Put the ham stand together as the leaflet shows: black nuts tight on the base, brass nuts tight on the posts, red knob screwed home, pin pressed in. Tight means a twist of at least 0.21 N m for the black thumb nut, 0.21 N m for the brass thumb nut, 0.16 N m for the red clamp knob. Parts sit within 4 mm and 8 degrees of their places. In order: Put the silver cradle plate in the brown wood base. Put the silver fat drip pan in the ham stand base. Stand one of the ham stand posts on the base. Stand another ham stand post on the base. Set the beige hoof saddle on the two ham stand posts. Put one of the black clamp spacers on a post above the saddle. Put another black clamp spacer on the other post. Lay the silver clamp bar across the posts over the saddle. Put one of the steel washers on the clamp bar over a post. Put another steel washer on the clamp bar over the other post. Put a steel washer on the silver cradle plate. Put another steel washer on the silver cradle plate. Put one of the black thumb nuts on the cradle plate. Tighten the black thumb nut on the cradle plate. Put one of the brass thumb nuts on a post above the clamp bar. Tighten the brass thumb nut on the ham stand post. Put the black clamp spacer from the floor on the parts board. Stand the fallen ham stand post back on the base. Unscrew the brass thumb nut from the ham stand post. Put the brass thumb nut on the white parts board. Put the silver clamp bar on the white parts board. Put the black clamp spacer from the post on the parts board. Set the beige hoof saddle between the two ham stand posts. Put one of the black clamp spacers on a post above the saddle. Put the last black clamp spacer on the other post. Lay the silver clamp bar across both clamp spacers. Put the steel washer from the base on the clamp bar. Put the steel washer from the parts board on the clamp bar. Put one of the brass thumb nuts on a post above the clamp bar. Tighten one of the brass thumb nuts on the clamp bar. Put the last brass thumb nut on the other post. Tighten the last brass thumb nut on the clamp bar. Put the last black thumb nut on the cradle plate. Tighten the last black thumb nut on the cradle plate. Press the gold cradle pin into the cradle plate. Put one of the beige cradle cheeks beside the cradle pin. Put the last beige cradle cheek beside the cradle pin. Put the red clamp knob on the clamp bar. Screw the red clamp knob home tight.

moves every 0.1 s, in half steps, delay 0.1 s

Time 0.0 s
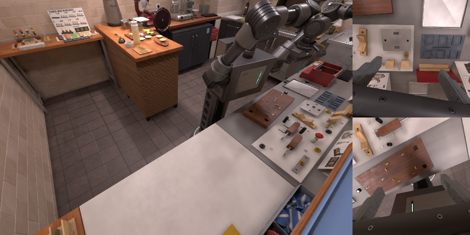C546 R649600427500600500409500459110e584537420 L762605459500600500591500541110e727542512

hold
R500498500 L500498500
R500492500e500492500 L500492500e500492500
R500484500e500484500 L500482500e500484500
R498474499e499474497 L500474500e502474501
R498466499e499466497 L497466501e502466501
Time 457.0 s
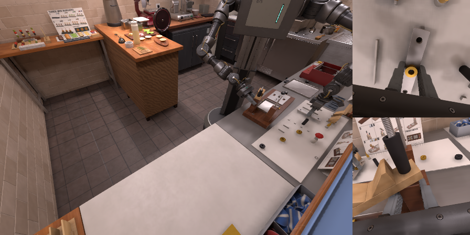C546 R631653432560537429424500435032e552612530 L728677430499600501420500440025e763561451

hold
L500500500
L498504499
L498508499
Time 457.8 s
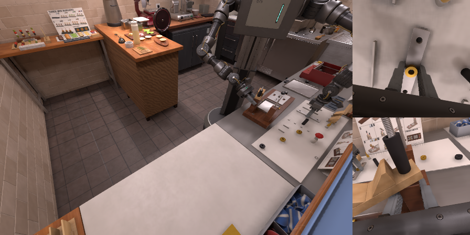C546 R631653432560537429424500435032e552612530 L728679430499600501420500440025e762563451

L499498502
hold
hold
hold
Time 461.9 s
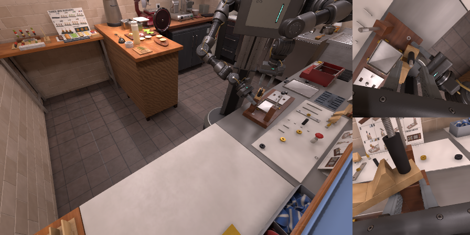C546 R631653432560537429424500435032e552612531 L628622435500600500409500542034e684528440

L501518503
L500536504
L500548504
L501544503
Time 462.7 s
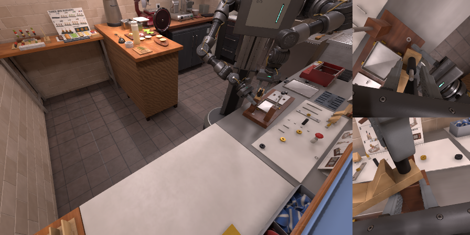C546 R631653432560537429424500435032e552612530 L629634435500600500409500542034e683536439

hold
L499498502500500500466
hold
hold
hold
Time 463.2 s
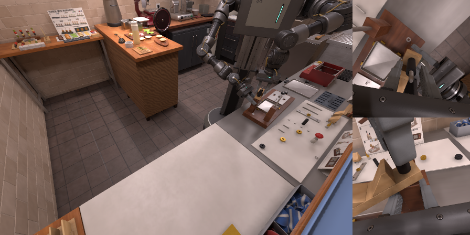C546 R631653432560537429424500435032e552612530 L629634435500600500409500542027e683536439

L500500500
hold
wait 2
L502490501
L502480501
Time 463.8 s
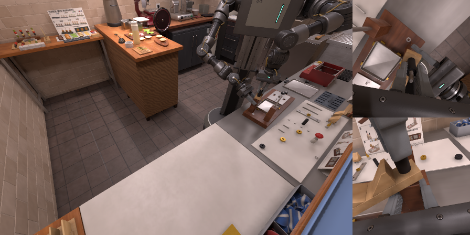C546 R631653432560537429424500435032e552612530 L629634435500600500409500542016e683536439

L500462500
L499448502
L499434502
L499432502
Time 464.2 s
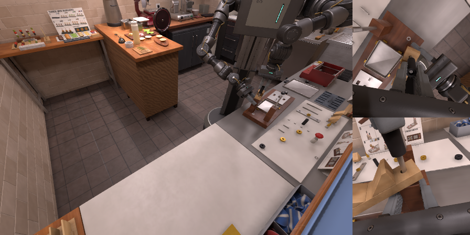C546 R631653432560537429424500435032e552612530 L629626435500600500409500542016e684532439

L500440500
L500456500
L502476501
R500498500 L500490500
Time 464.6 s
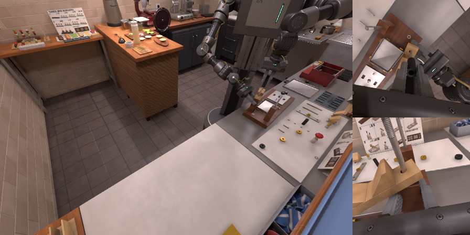C546 R631653433560537429424500435032e552612531 L629616435500600500409500542016e685525440

L500498500
hold
hold
L500482500e500480504
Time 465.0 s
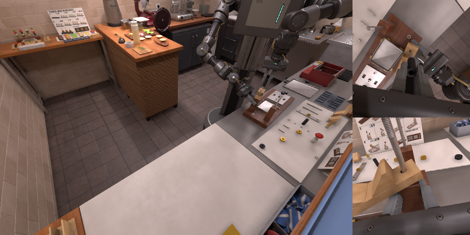C546 R631653432560537429424500435032e552611531 L629615435500600500409500542016e685524440

L507466499
L533468488
L566488475
L596520462
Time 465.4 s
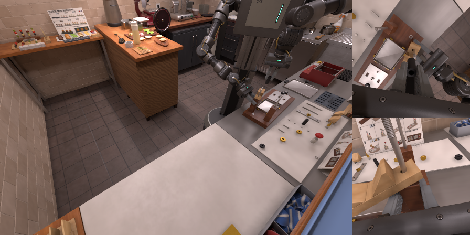C546 R631653433560536429424500435032e552612530 L632610434500600500409500542016e688520440

L613544456
L619562454503500499500
L619568454
L614570454e590538492
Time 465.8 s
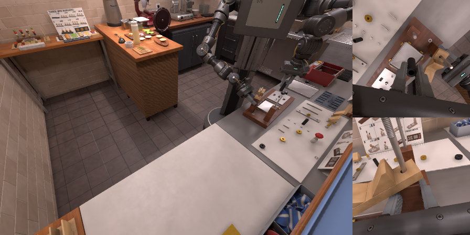C546 R631653432560537429424500435032e552612530 L654619425500600501409500542016e706524436

L613570456e588534497
L613570456
L616572455500500500500
L614570454
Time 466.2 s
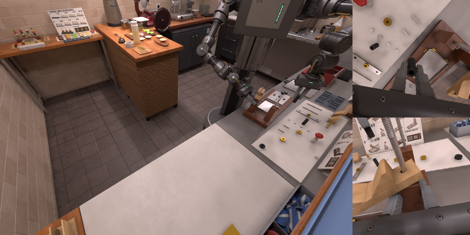C546 R631653433560537429424500435032e552612531 L676633416500600501409500542016e723531435

L614570454
L613572456500500500500e565556511
L612572455
L611574457
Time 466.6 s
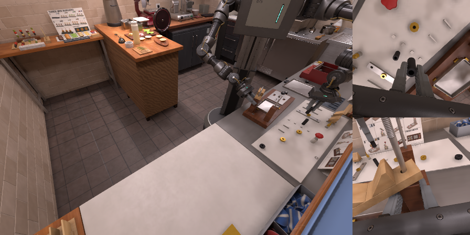C546 R631653433560537429424500435032e552612531 L698647408500600502409499542016e736541437

L606576457500500500500e530560512
L592578465e514564508
L574574472e503560508
L544560483
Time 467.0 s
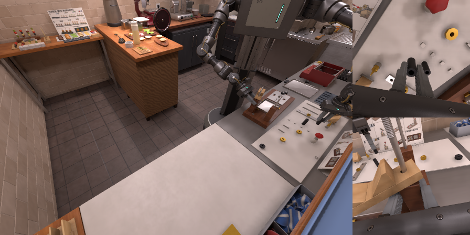C546 R631653432560537429424500435032e552611530 L716660401500600503409499542016e742552440

L516544492
L501524498
hold
hold
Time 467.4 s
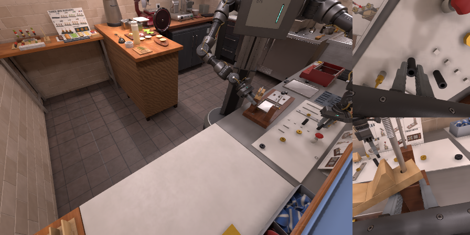C546 R631653432560537429424500435032e552612530 L722670398500600503409499542016e740560440

hold
hold
L500502500
L500506500501500498500
L500510500
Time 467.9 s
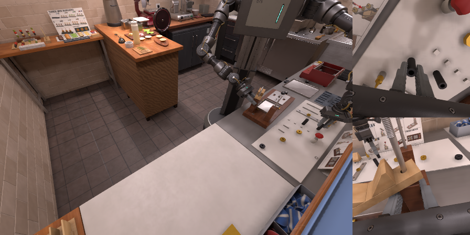C546 R631653432560537429424500435032e552612530 L722670398500600503409499542016e740560440

L500512500
L502512501
L502510501
L502508501
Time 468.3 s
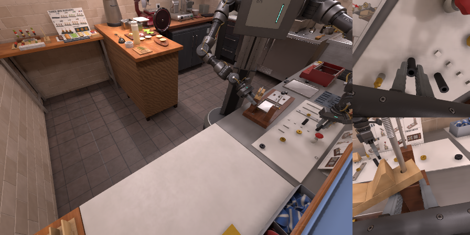C546 R631653432560537429424500435032e552612530 L722673398501600503409500542016e739562440

L500508500
L500500500
hold
hold
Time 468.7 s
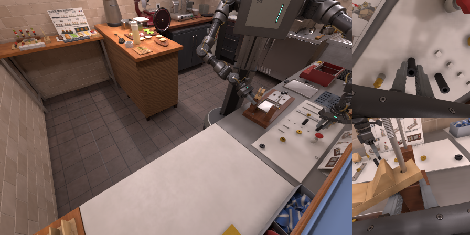C546 R631653433560536429424500435032e552612530 L722673398501600503409500542016e738563440

hold
hold
hold
hold
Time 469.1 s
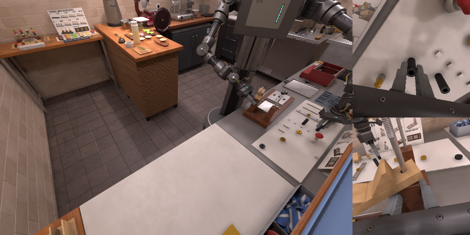C546 R631653433560537429424500435032e552612530 L722673398501600503409500542016e738562440

R500500500500500500515 L500500500500500500515
R500500500500500500510
hold
hold
R494500508 L499490502
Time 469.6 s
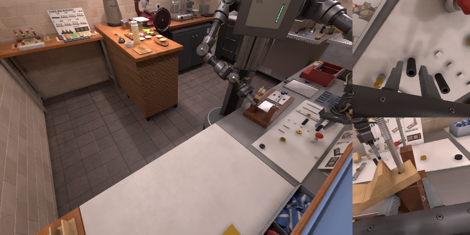C546 R631653432560537429424500435042e552612530 L722673398501600503409500542031e738562440

R483500521 L497472501
R466496540 L494452504500500500520
R451486560 L483436510
R434472572505500504500 L457432526497502501500
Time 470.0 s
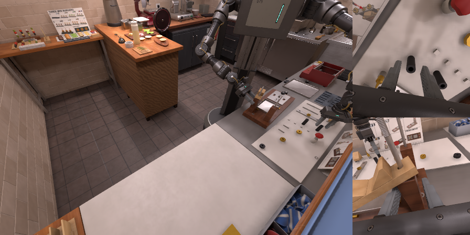C546 R628653436560537429424500435042e548612534 L722669398501600503409500542046e740559440

R418450574516500513500 L423438546494504504500
R405436573526500521500e391414524 L395450565494506504500
R399434573532498526500 L385456569496508505500
R393440575535498530500 L380458570495508507500
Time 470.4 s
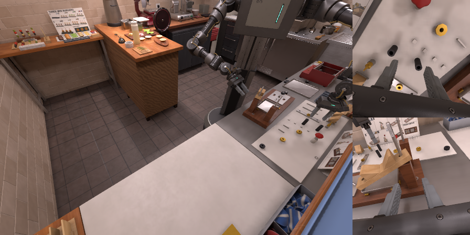C546 R613645450557547432423500436042e531603543 L709657406499600500410500544051e745551440

R389440575535500530500 L380456570495508507500e464476487
R389438580535500530500 L380456572493508506500e449476483
R388438582535500530500 L380454572493508506500
R386438583537498530500 L379456573495506507500
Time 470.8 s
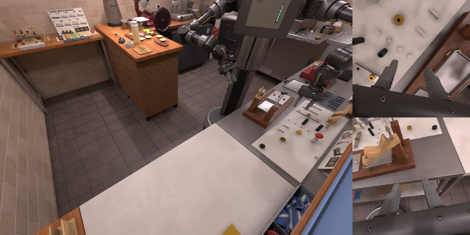C546 R592633465545571446424499435042e514582545 L686648419495600495413498549051e738546438

R386436583537500530500e460378507 L378456571495506507500
R386438583539500531500e468380509 L380458572496508505500
R387436581537500530500e477370510 L382458572494508504500
R386436583537500530500 L384458571495508507500
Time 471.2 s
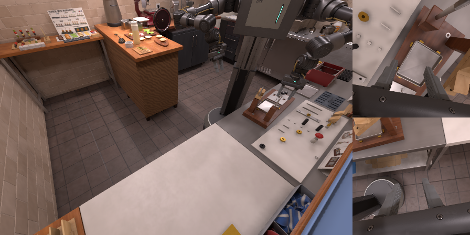C546 R571621481530588464424499435042e506559547 L662640433491599492415497553051e722543435

R386434583537500530500e490350520 L396462563495506507500
R392436583538500529500e497352523 L416476552496506505500
R398436575534500527500e505362526 L448496533
R418452562528502522500e509404519 L473508517499502502500
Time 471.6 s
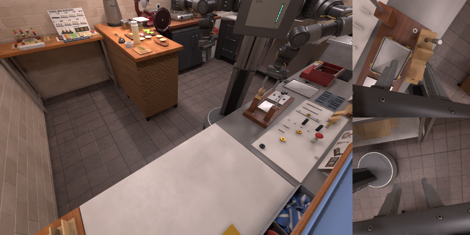C546 R549609496512598486424500435042e503533551 L641633445488599489418496557051e703540435

R447482539520502515500e508444506 L491510505
R473502519511500509500e506476496
R489504506
hold
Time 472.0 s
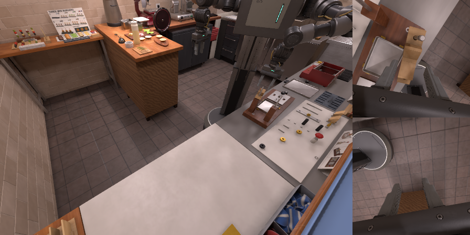C546 R538604505501600499424500435042e504521554 L638634448487598488418496558051e698541435

hold
hold
L504512502498502504500
R500500500 L506526500496504505500
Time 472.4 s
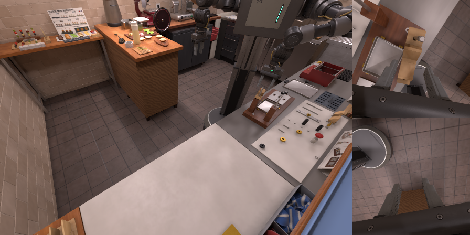C546 R537604505500600500424500435042e504520554 L638634447487598488419496558051e699541435

L507534499496502505500
L502534496
L497534497499500502500
L495534496
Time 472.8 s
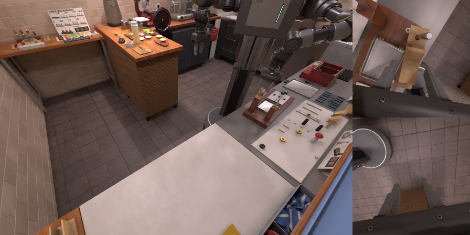C546 R537604505500600500424500435042e504521554 L639640447484598487419495559051e700546435

L495532496
L495526496
L499516497
L498506499
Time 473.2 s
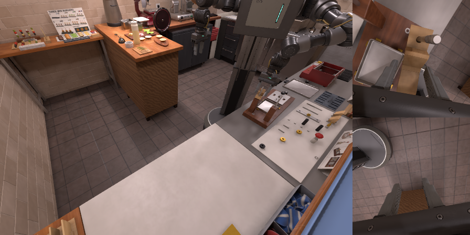C546 R537604505500600500424500435042e504521554 L638646446484598486420495559051e700551435

L500500500
L499500502500500500460
L500500500500500500460
L500500500500500500460
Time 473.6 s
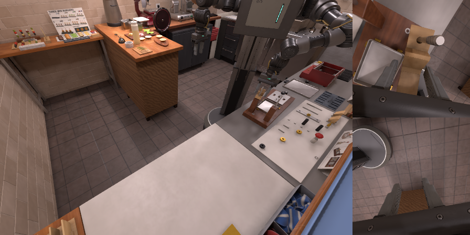C546 R537604505500600500424500435042e504521554 L638647446484598486420495559049e700551436

L500500500500500500460
L500500500500500500490
L500500500500500500490
L500500500500500500490
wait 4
L500496500503500497500
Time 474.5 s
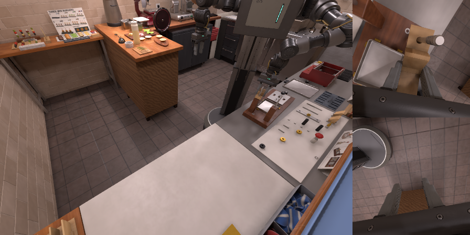C546 R537604505500600500424500435042e504521554 L637647446484598486420495559035e700551436

L500492500508500492500
L498490499510500487500
L498488499511500483500
L496486498514500482500
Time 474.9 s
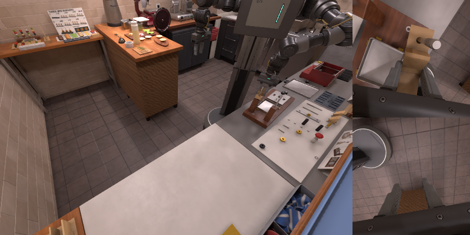C546 R537604505500600500424500435042e504521554 L637646446489599491419497559035e697550436

L496484498514500482500
L498484499510500487500
L501482498506500492500
L503480499
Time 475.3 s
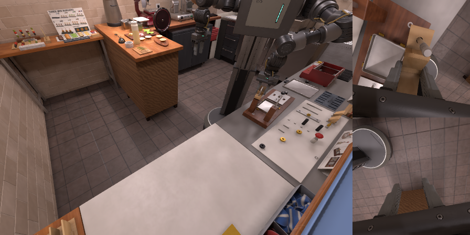C546 R537604505500600500424500435042e504521554 L637643446500600499419500559035e691547437

L503480499
L500480500
L498480499
hold
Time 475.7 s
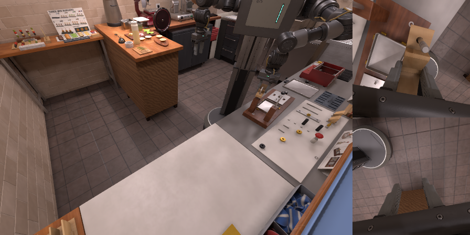C546 R537604505500600500424500435042e504521554 L637639446501600500419501559035e690544437

hold
L502500501
hold
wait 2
L499484502
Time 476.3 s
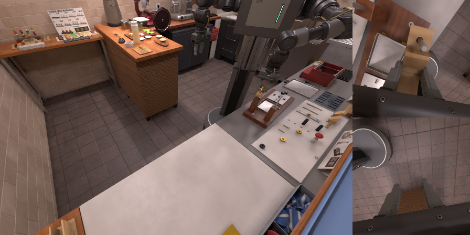C546 R537604505500600500424500435042e504521554 L637638446501600500419501559035e691543437

L499470502e501470498
L500456500e500448500
L502450501e498440504
L500444500e500444504
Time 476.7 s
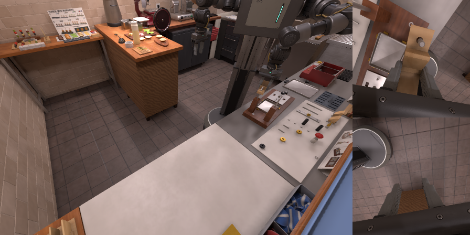C546 R537604505500600500424500435042e504520554 L637632446501600500419501559035e691538437

L502446501e505452504
L500450500e506464502
L500466500e504478502
L500480500e502490501
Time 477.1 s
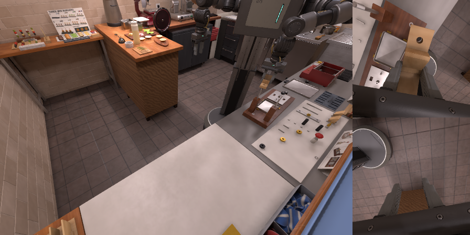C546 R537604505500600500424500435042e504521554 L637622446501600500419501559035e691529437

Le499494502
hold
hold
hold
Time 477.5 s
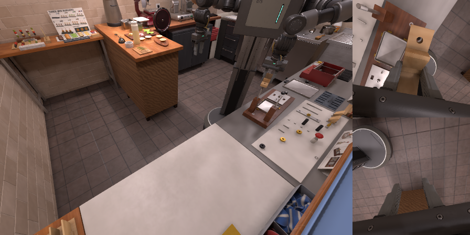C546 R537604505500600500424500435042e504521554 L637620446501600500419501559035e691527438

L500488496500496500500
L499478491500488500500e500474504
L498478480500470500500e500466506
L494488472500454500500
L492496462500442500500
